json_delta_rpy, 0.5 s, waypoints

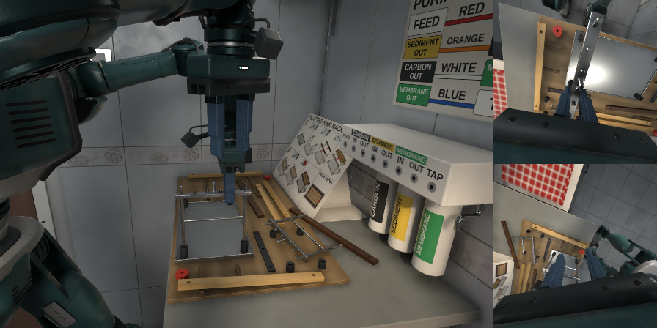R 421 -110 326, 1 0 -100, -78 -63 -1, 38. L 428 74 165, -1 3 -100, -8 100 3, 15. Base. Camera 398 -526 432, 11 95 -31, 99 -10 3

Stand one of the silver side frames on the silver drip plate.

{"left": {"position": {"x": 0.1, "y": -0.4, "z": -11.6}, "grip": 0.00}, "base": {"forward": -0.2, "left": 0.1, "turn_left": 0.0}}
